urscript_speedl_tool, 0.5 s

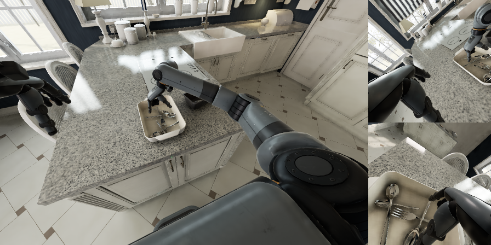R -136 466 505, 17 98 1, -98 17 -8, 70, tips 17 -13 122, 29 104 124, 6 44 75, -13 40 67. L -344 237 234, 0 100 0, 38 0 -92, 96, tips 17 13 122, 29 -106 123, 6 -107 125, -18 -107 121. Camera 556, 0 76 65, 100 0 0

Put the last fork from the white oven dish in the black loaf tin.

speedl(in_tool([0.004, 0.003, 0.027, 0.02, 0.02, 0.12]), a=5) # right
rq_move(130) # right
set_thumb([0.001, 0.034, -0.001]) # right
set_index([-0.005, -0.037, -0.009]) # right
set_middle([0.000, 0.000, 0.000]) # right
set_ring([0.000, 0.000, 0.000]) # right
speedl(in_tool([0.000, 0.000, 0.000, 0.00, 0.00, 0.00]), a=5) # left
rq_move(0) # left
set_thumb([0.000, 0.000, 0.000]) # left
set_index([0.000, 0.000, 0.000]) # left
set_middle([0.000, 0.000, 0.000]) # left
set_ring([0.000, 0.000, 0.000]) # left
